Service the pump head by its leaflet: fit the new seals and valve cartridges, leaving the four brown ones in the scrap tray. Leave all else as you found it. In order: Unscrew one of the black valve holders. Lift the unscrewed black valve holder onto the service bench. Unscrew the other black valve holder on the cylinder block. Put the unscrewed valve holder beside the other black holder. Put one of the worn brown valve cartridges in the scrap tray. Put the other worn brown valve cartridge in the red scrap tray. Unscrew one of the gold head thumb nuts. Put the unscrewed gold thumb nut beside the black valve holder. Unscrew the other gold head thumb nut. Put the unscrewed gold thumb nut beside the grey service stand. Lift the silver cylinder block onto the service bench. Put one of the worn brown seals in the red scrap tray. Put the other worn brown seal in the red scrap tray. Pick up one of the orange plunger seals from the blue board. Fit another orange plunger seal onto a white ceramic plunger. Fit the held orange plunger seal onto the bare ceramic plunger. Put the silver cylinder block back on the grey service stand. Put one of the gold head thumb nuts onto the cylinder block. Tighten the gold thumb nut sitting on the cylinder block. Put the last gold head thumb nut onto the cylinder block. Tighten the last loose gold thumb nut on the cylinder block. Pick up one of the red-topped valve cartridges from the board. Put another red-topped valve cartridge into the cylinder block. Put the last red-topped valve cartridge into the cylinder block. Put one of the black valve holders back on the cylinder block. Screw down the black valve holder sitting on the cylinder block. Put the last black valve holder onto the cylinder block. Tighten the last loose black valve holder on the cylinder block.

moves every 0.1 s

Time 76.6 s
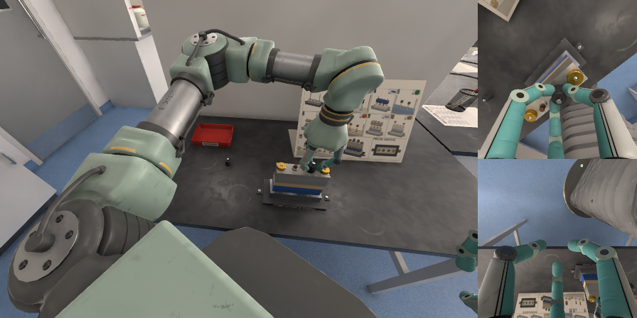C546 R586576259500600500420500560041t500471646i524514646m476514646e635545218 L551591330500600501593500463016t500518646i511492645m487488646e483531349 E537546

hold
Lt501488494i491502496
hold
L499499496500498500500
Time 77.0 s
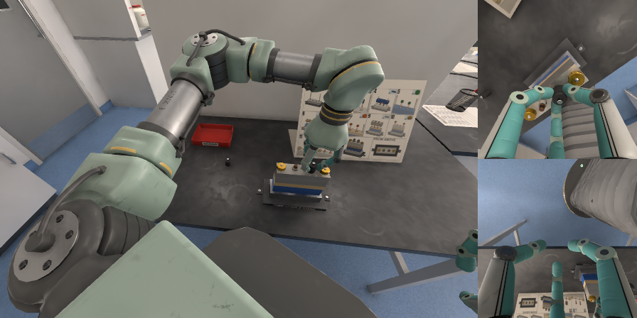C546 R586576259500600500420500560041t500471646i524514646m476514646e635545218 L551591330500600500594500466017t500518646i509490644m485489647e483531349 E537546

L499499497500487500500i493503496m511519490
L499499497500473500500
L500498497500455500500e503512502
L500498497500442500500i494503497
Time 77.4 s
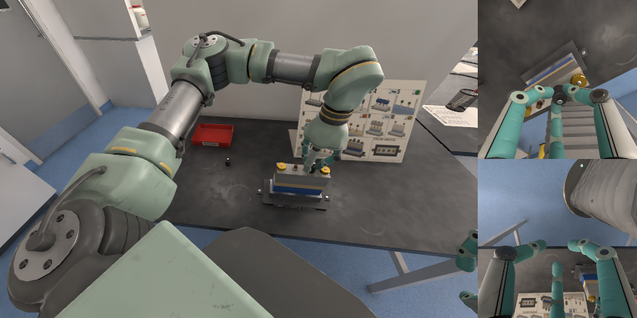C546 R586576259500600500420500560041t500471646i524514646m476514646e635545218 L551591330500600500599500489017t500518646i509491644m486489647e483532350 E537546

L501498497500433500500
L501498497501430500500
L501498497501428500500
L502498498501428500500
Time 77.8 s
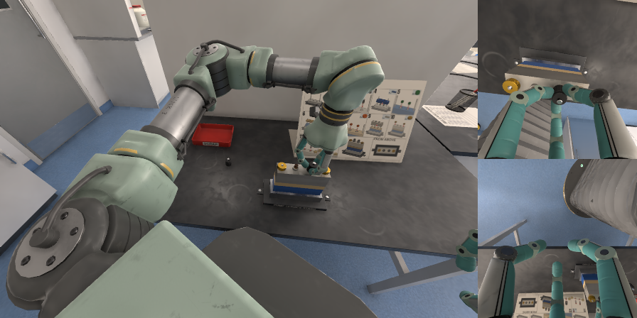C546 R586576259500600500420501560041t500471646i524514646m476514646e635545218 L550590330499600500580501560017t500518646i509491645m486489647e484536351 E537546

L502498499501428499500i495503498m512520490
L502498500501428499500
L503499500501428499500e506519501
L503499501500427499500
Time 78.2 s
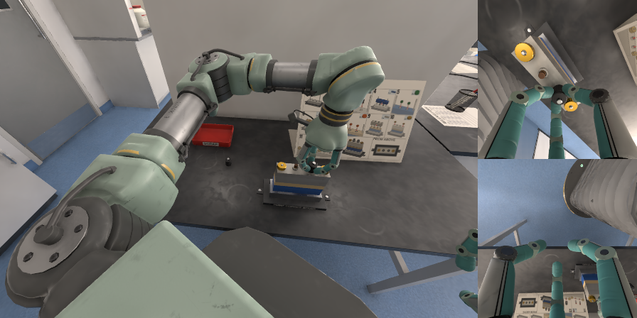C546 R586576259500600500420500560041t500471646i524514646m476514646e635545218 L550590329499600500513500599017t500518646i510491645m486489647e485541352 E537546

L503498502500427499500
L502498502501427500500
L502498503501427500500t500487494i495504497m511520490
L501498503501427500500
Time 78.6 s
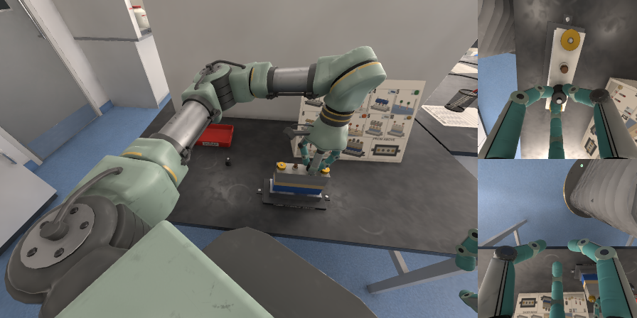C546 R586576259500600500420500560041t500471646i524514646m476514646e635545219 L551590329499600499438500578017t500518646i511491645m486489646e486547352 E537546

L500498503501427499500
L500498503501431499500
L499498503501450500500
L498498503500471500500
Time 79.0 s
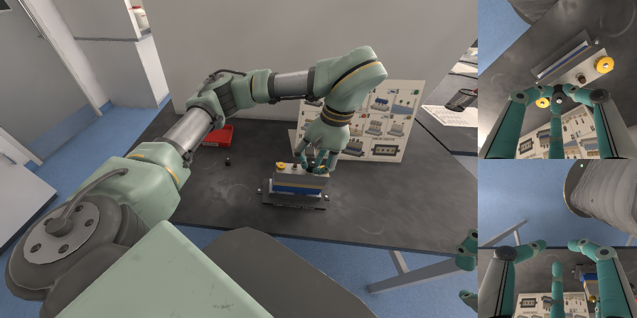C546 R586576259500600500420500560041t500471646i524514646m476514646e635545219 L551590329500600499401500516017t500518646i511492645m487489646e487552352 E537546

L498498503
Li495503498m511519490
hold
hold
